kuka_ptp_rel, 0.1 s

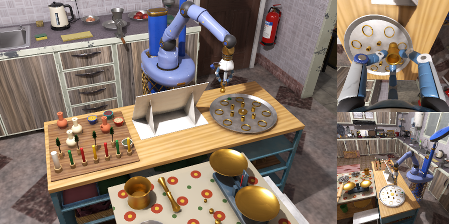R joints -16 29 8 86 -4 66 -128, 525 187 217, -1 -1 -100, -89 45 1, 29, tips 0 -22 146, 21 12 146, -19 11 146. Torso joints 592. Base. Camera 1938 -661 1176, -76 27 -59, 33 94 0

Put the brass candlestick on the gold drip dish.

PTP_REL {A1 -0.97, A2 3.59, A3 0.67, A4 -4.03, A5 -0.94, A6 0.52, A7 -1.53}
GRIP(14.5)
SET_index({index_x 0.6, index_y -1.2, index_z 0.4})
